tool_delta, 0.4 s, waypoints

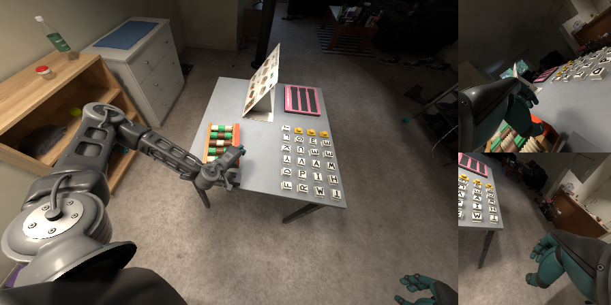R 444 515 -90, 0 100 0, 82 0 57, 31, tips 15 24 124, 24 70 125, 6 70 125, -10 40 66. L 42 609 358, 26 87 41, -52 48 -70, 41, tips 15 -19 124, 24 -75 125, 6 -75 125, -10 -40 66. Base. Head 46 57. Camera 696, 0 84 54, 100 0 0

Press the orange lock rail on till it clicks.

R500500501500500500499t500500500i500500500m500500500r500500499 L504508510507498488503t500502500i500499500m500499500r500500500 B500500500
